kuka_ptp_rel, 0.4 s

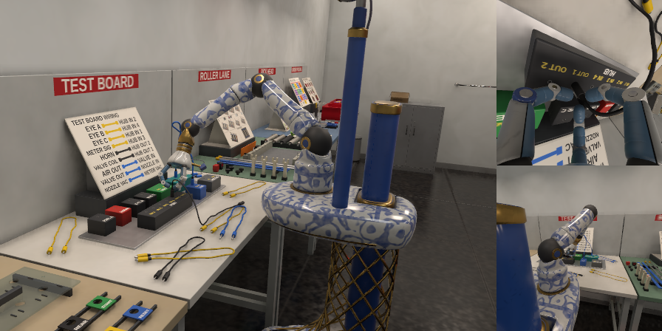R joints 33 55 47 95 -10 41 -81, 569 113 87, 3 50 -87, 5 86 50, 21, tips 0 -18 133, 16 10 132, -16 9 132. Torso joints 586. Base. Camera -203 1513 597, 31 -92 -25, -94 -33 5

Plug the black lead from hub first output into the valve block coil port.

PTP_REL {A1 0.53, A2 -0.72, A3 0.42, A4 0.21, A5 0.27, A6 0.60, A7 -0.04}
GRIP(32.2)
SET_thumb({thumb_x 0.0, thumb_y -4.7, thumb_z -0.1})
SET_index({index_x 2.3, index_y 1.4, index_z 1.1})
SET_middle({middle_x -3.2, middle_y 2.1, middle_z 0.9})
